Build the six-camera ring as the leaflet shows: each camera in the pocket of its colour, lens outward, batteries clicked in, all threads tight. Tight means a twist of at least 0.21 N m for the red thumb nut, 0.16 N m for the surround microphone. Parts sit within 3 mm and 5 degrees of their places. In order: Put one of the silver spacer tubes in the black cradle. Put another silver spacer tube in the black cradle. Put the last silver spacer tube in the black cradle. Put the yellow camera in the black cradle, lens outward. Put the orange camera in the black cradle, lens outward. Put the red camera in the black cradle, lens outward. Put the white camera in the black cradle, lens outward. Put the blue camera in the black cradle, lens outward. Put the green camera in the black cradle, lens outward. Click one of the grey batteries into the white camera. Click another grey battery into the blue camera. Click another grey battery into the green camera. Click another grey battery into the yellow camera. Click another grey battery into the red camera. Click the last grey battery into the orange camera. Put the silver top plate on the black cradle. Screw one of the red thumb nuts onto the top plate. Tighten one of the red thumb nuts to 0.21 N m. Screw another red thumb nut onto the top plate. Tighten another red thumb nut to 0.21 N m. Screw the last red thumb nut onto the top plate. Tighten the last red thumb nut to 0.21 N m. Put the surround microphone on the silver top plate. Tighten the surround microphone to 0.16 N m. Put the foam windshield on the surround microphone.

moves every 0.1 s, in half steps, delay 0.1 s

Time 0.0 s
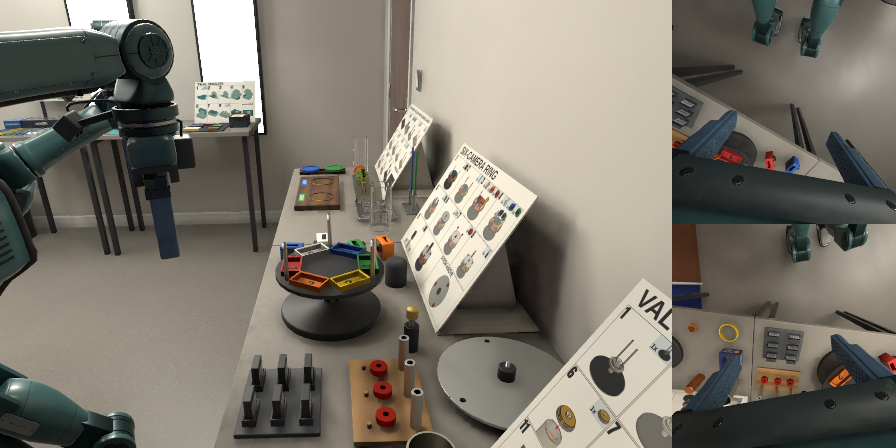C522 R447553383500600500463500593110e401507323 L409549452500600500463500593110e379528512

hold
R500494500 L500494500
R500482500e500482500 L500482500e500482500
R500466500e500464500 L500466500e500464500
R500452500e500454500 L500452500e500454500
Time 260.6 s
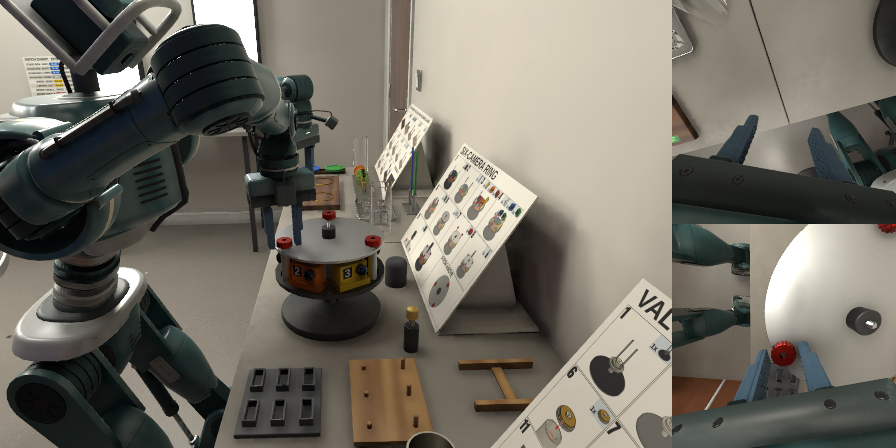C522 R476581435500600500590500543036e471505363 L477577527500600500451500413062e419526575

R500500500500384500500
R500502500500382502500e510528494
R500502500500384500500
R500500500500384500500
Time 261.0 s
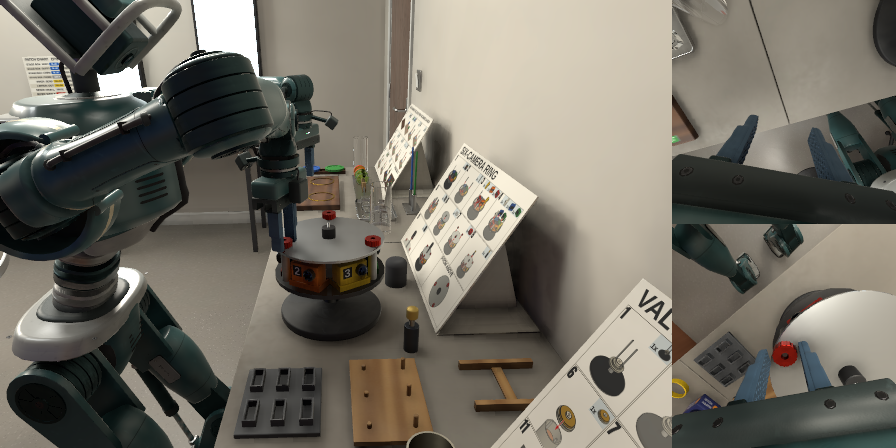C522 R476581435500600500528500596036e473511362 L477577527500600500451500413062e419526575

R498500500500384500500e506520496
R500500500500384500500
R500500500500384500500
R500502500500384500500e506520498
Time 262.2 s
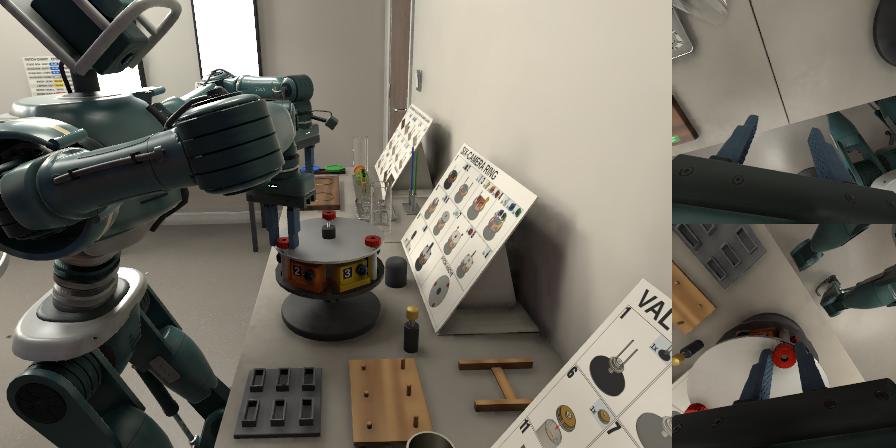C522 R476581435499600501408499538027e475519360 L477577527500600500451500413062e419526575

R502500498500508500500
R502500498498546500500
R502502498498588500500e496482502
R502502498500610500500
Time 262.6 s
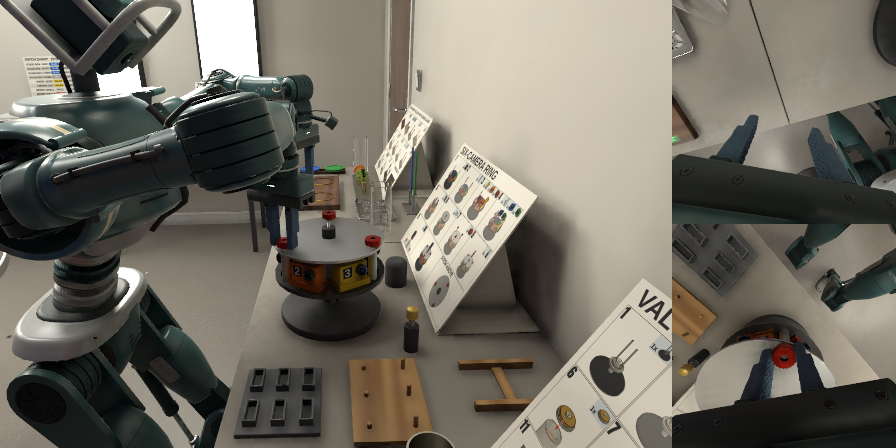C522 R476581435499600500418499557026e475519360 L477577527500600500451500413062e419526575

R502502498500614498500
R504500498500616500500e492474504
R504500498500616500500
R504500498498616500500
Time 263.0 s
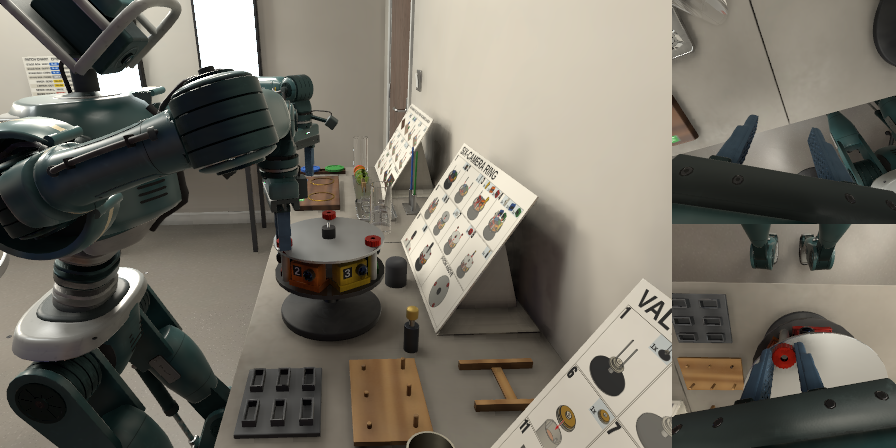C522 R475581436499600501484499599026e474515361 L477577527500600500451500413062e419526575

R504502498498616500500
R502502498498616500500e490472508
R502502498498614500500
R502502496498614500500
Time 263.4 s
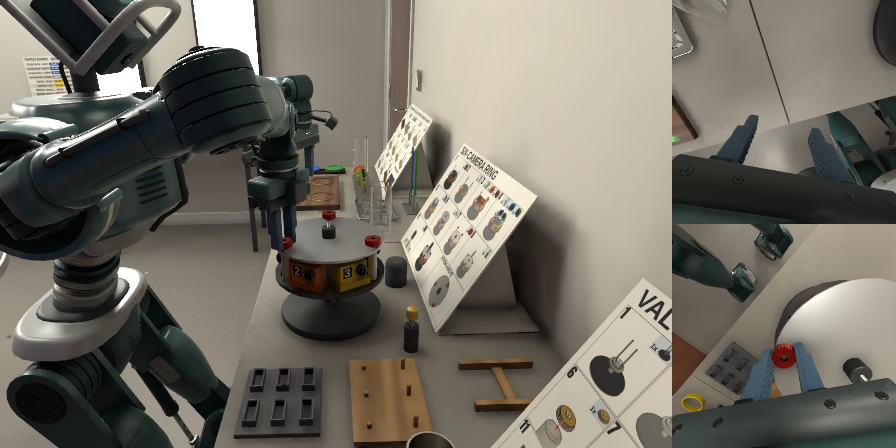C522 R476581436500600501561499579026e473510362 L477577527500600500451500413062e419526575

R502502496498614500500
R502500496498616500500e488468512
R502500496498616500500
R500500496498616500500
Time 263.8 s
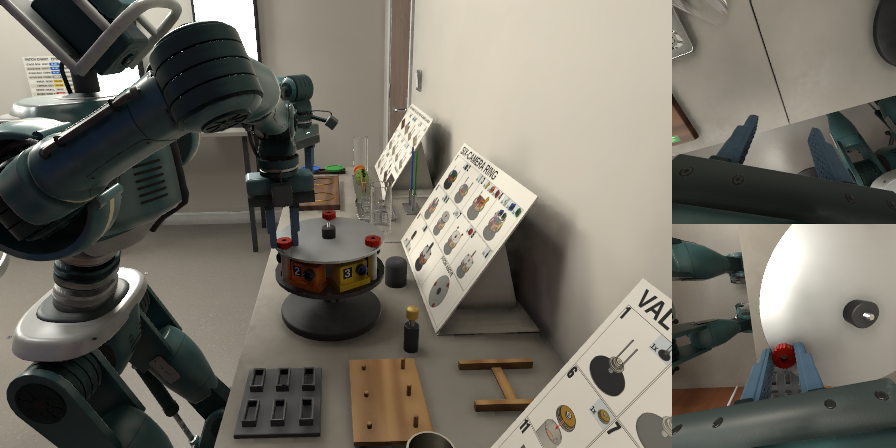C522 R476581436500600501599500510026e471505364 L477577528500600500451500413062e419526575

R500500496498616502500e486468514
R500500496498616502500
R500500496498614500500
R498500496500614500500e482466518
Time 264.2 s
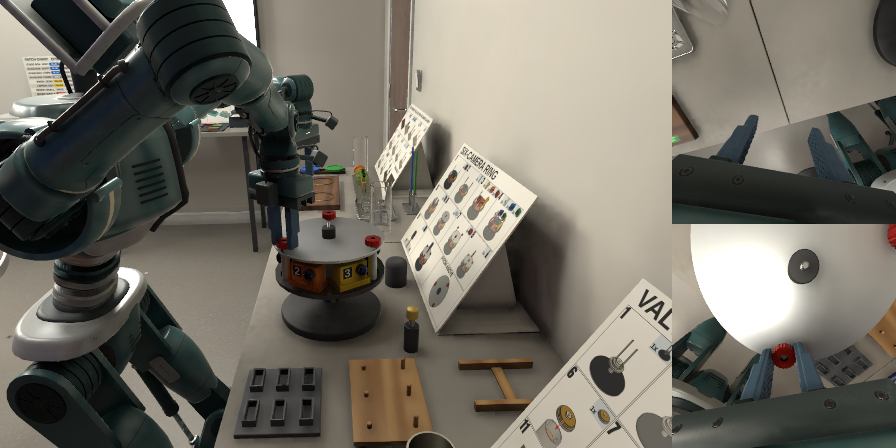C522 R476581436500600500575500434026e468498366 L477577527500600500451500413062e419526575

R498500496500616500500
R498500498500616500500
R498500498500614502500e476462526
R498502498500614502500
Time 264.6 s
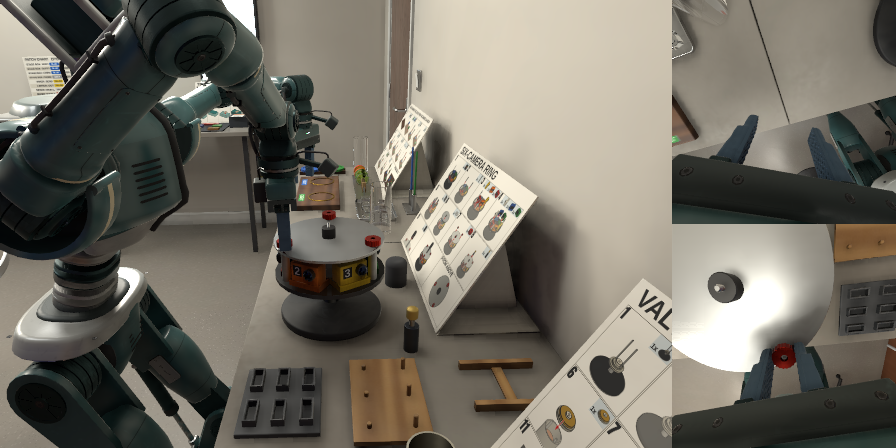C522 R476581436500600500504500400026e464491370 L477577527500600500451500413062e419526575

R498502498500616500500
R498502498500614500500
R498502500500606500500
R498502500500570500500
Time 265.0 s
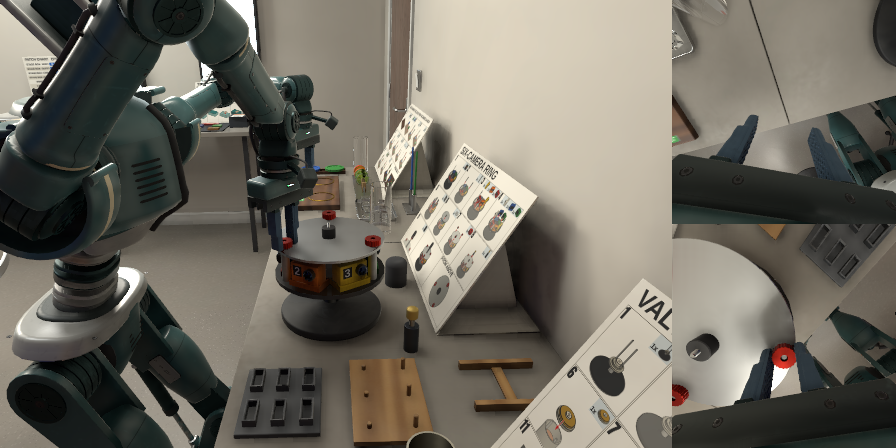C522 R476581435500600500430500428026e458484376 L477577527500600500451500413062e419526575

hold
hold
hold
R500502500500502502514
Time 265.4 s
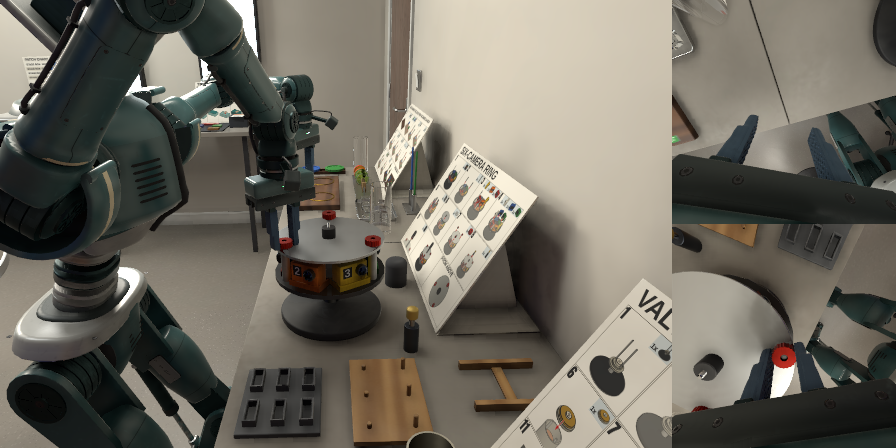C522 R476581435500600500417500444026e456481379 L477577527500600500451500413062e419526575

R500502500500502502512
hold
hold
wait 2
R502486498
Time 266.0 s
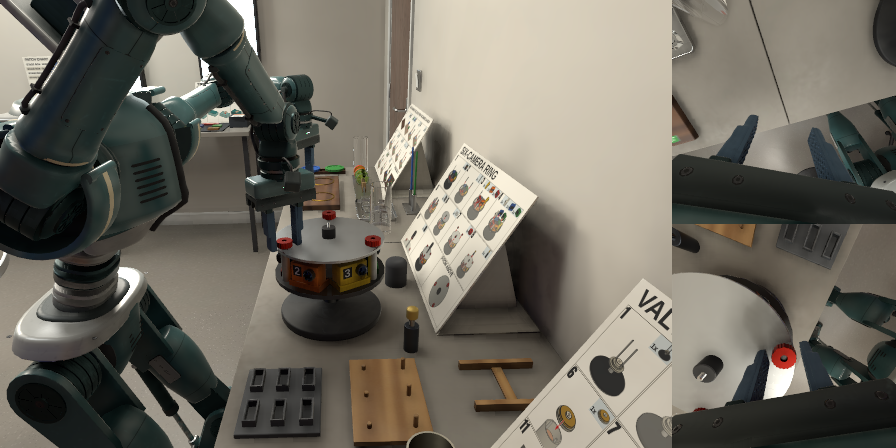C522 R476581435499600500417500444038e456481379 L477577527500600500451500413062e419526575

R506474496500496500504
R520466492500482498500
R538466485500464500500
R560476477500438500500
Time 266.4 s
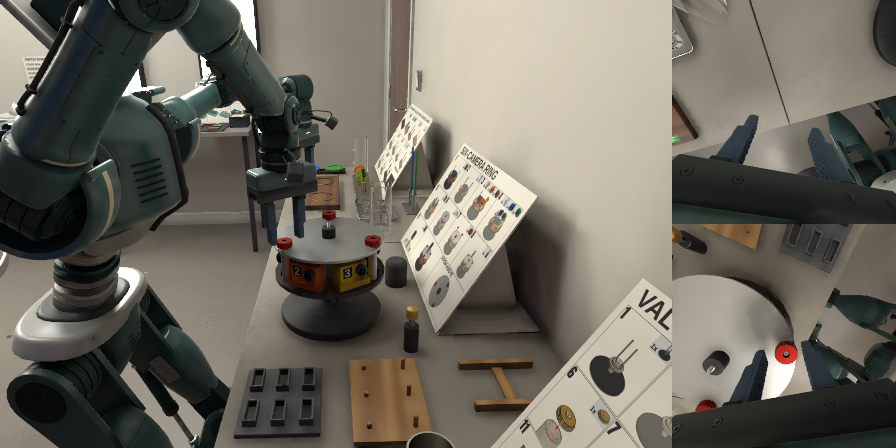C522 R478577435500600500420500440042e455481376 L477577527500600500451500413062e419526575

R576488471500414500500
R585498469500402500500
R587504469500398500500
R589508469500396498500e534554481
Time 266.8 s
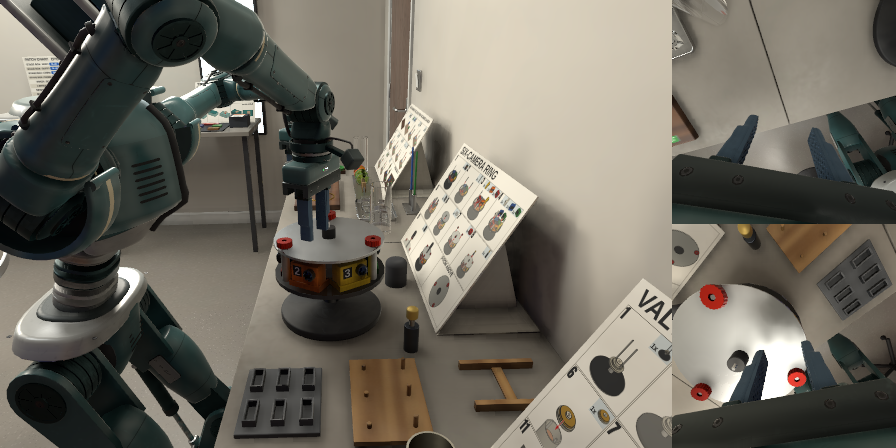C522 R492573429499600500463500407042e462490366 L477577527500600500451500413062e419526575

R589512469500396498500e530550490
R586518471500396498500
R584526473500396498500
R582534473500396498500
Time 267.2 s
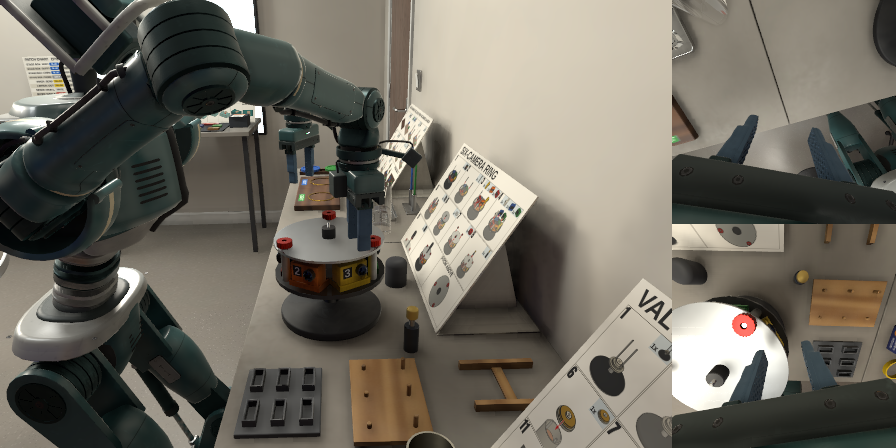C522 R511576423499600500536500407042e469502363 L477577527500600500451500413062e419526575

R576540473500398498500
R562552477500402500500
R546560483500414498500
R530564490500438498500
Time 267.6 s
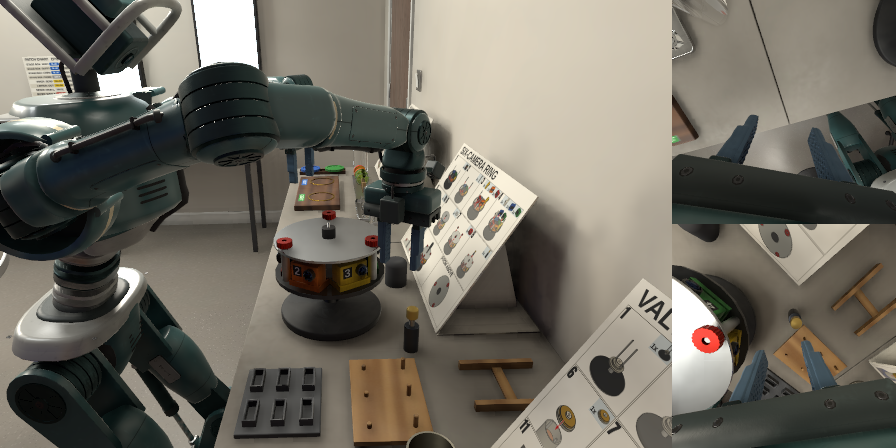C522 R526584418499600500589501454042e475515364 L477577527500600500451500413062e419526575

R518558494500462498500e510528508
R508544498500482500500e508518510
R502530500
R500516502
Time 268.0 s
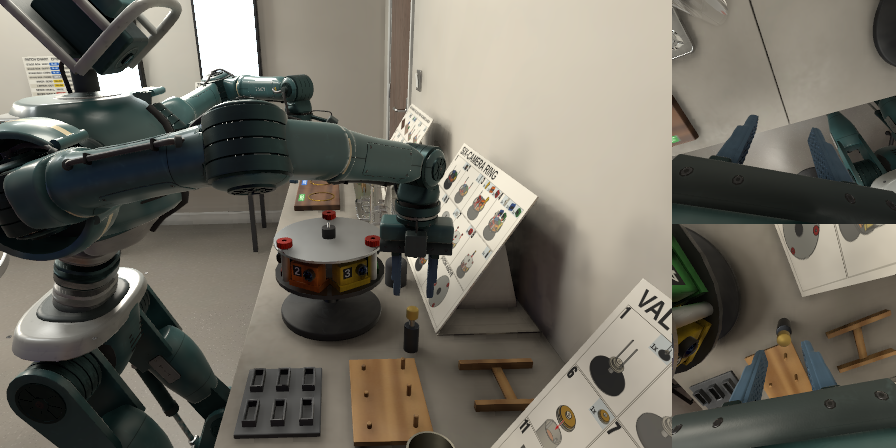C522 R531596416500600500599500484042e478522366 L477577527500600500451500413062e419526575

hold
hold
hold
R498512500
R498526498
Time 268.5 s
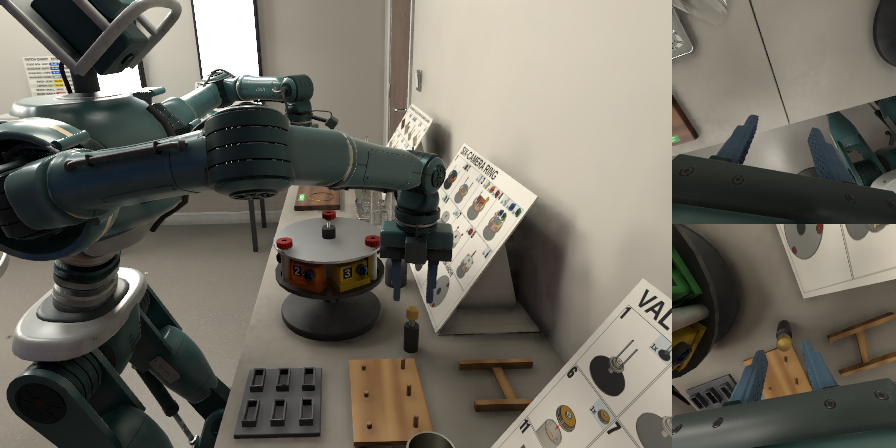C522 R531598416500600500599500484042e478523366 L477577527500600500451500413062e419526575

R498550498
R500564500
R500570502
R504562500
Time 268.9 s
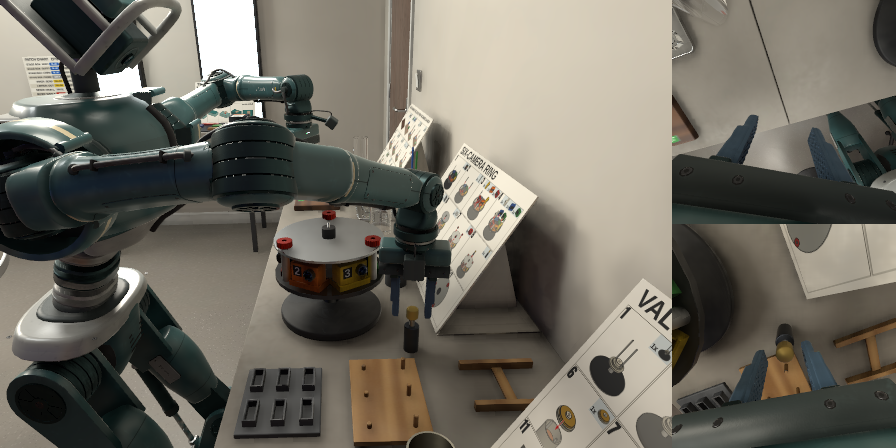C522 R530607416500600500599500484042e479528367 L477577527500600500451500413062e419526575

R502546500
R500530500
R500514502
hold
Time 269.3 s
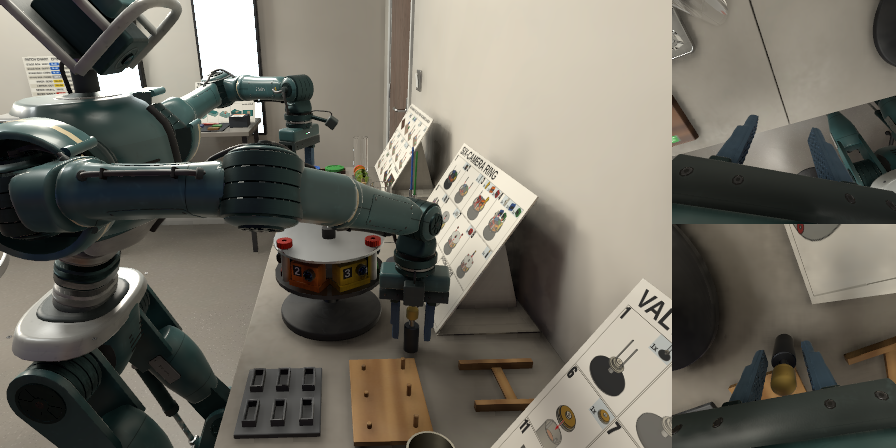C522 R531617416500600500599500484042e480534368 L477577527500600500451500413062e419526575

hold
R500500500500500500472
hold
hold
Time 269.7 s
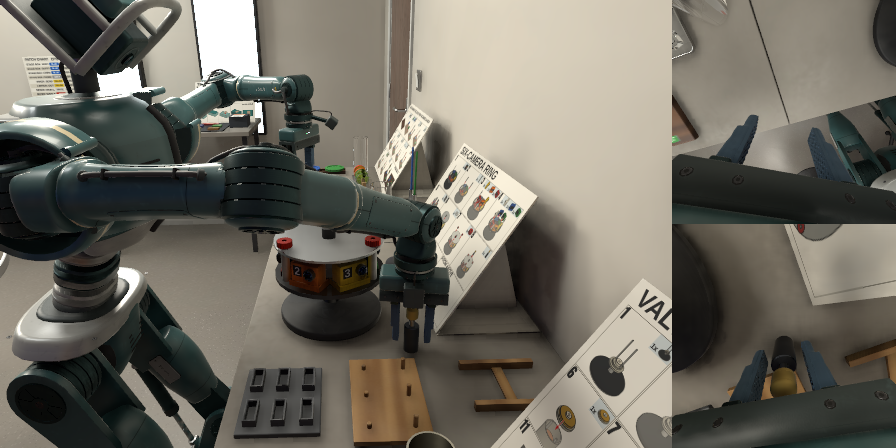C522 R531618416500600500599500484038e480534369 L477577527500600500451500413062e419526575

hold
hold
hold
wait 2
R500486500
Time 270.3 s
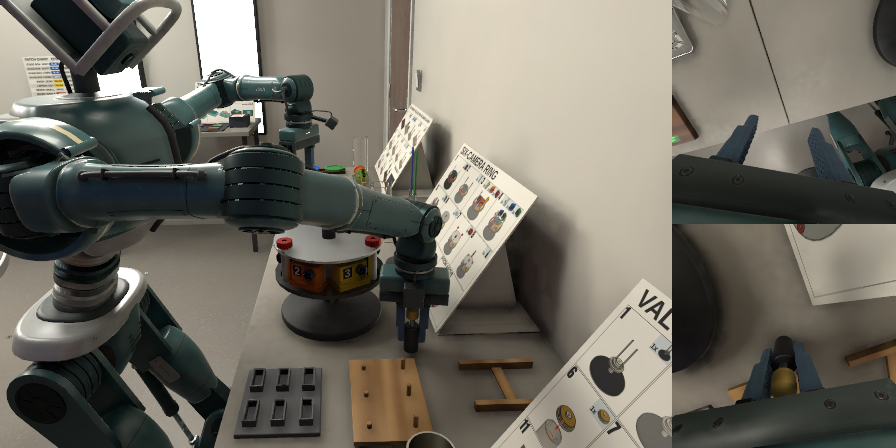C522 R531618416500600500599500484025e480534369 L477577527500600500451500413062e419526575

R500470500500496500500
R500444502500480498500
R496426504500458500500
R494414506500432500500
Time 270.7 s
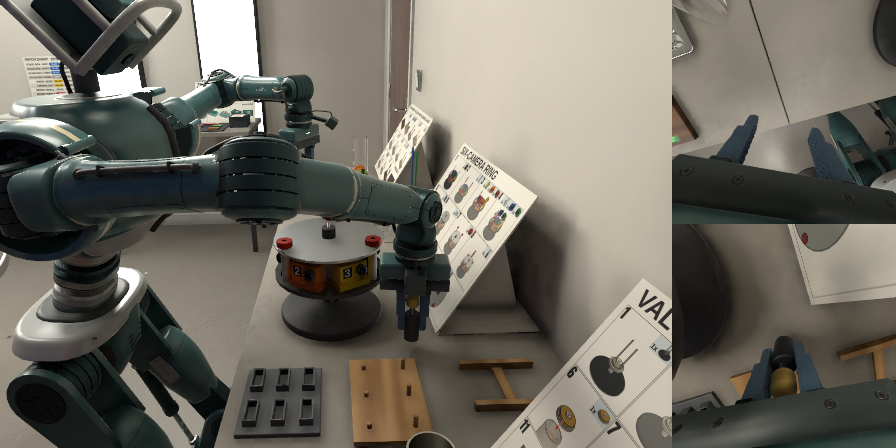C522 R531610417501600500600499494025e480531367 L477577527500600500451500413062e419526575

R494410510500412500500
R488408516500400500500e490458496
R480408520498398500500e490456500
R474410526498396500500e490460502
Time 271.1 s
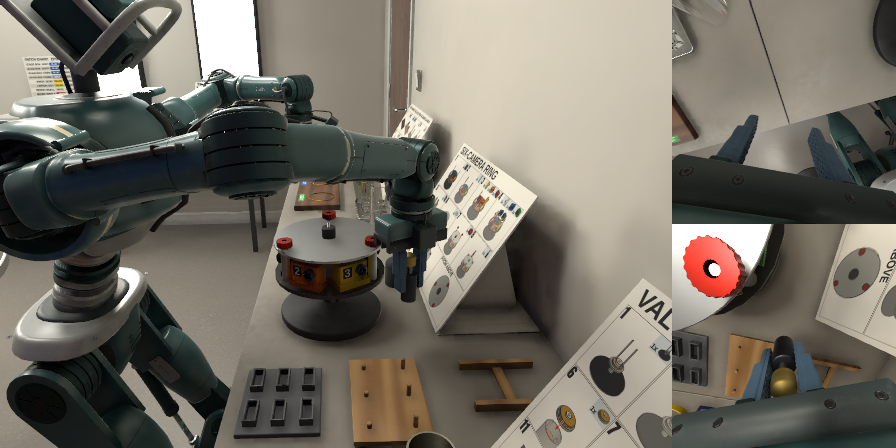C522 R529591419501600500584499554025e478523365 L477577527500600500451500413062e419526575

R469412532500396502500
R461422539500398502500
R453430545500398502500
R443438551500398500500
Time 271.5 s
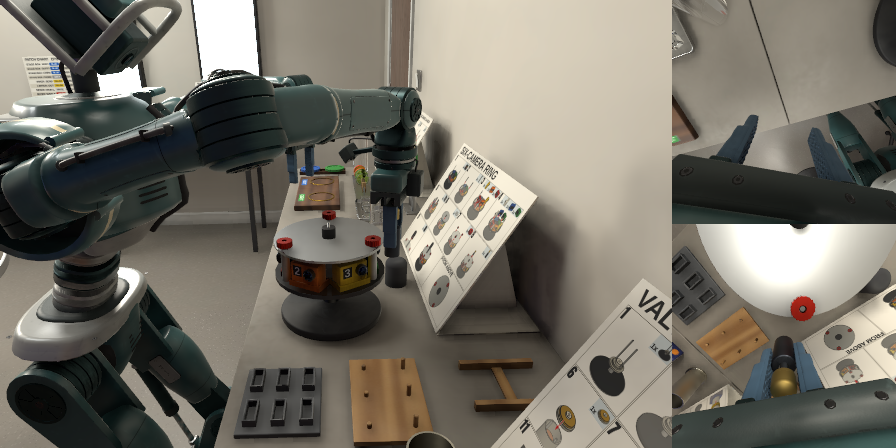C522 R521574426500600500526500597025e476516366 L477577527500600500451500413062e419526575

R437442555500396500500e496474518
R433450555500398500500e496476520
R435456555500404500500e500482526
R439466549500418502500e500488524
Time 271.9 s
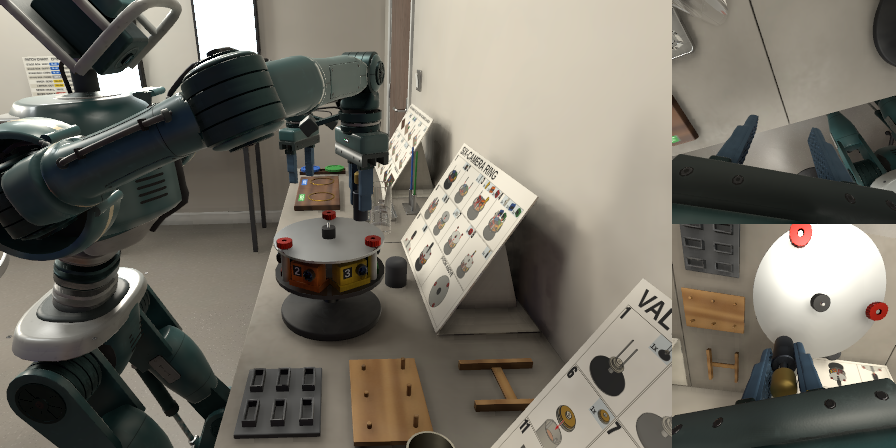C522 R508563437500600500454500589025e475511369 L477577527500600500451500413062e419526575

R443470545500432502500
R453482537500454500500
R464492529500476500500
R480506518500490500500
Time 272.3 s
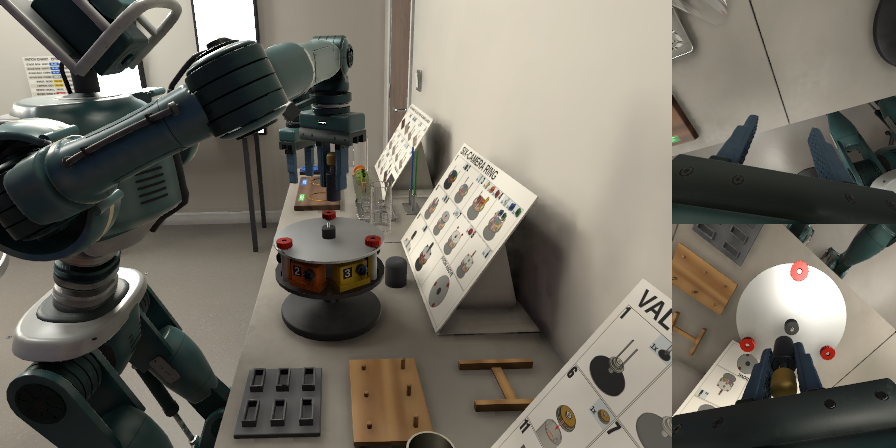C522 R497557446500600500421500561025e475508374 L477577527500600500451500413062e419526575

R492512508
R498510502
hold
hold
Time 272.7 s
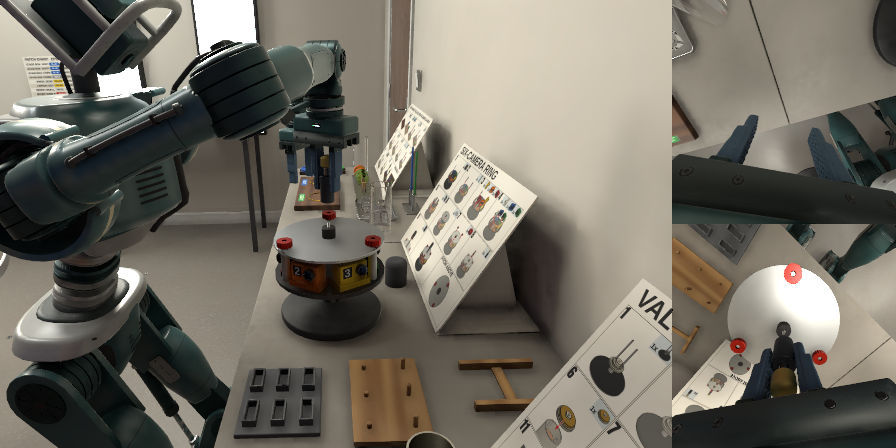C522 R495559447500600500420500559025e476509375 L477577527500600500451500413062e419526575

R500518500
R500536500
R500542500
R500536500
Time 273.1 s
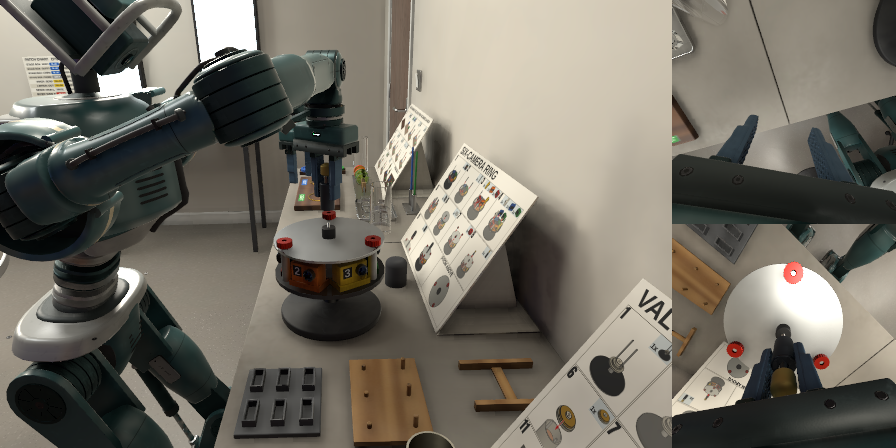C522 R495564448500600500420500560025e476511375 L477577527500600500451500413062e419526575

R498526500
R500516500
R500508500
hold
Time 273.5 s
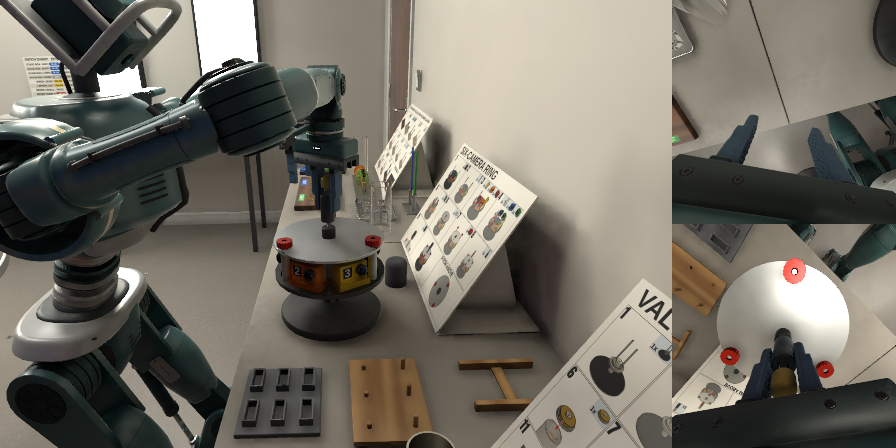C522 R495569448500600500420500560025e477513375 L477577527500600500451500413062e419526575

R500500500
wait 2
R502500500
R502502498
R502506498
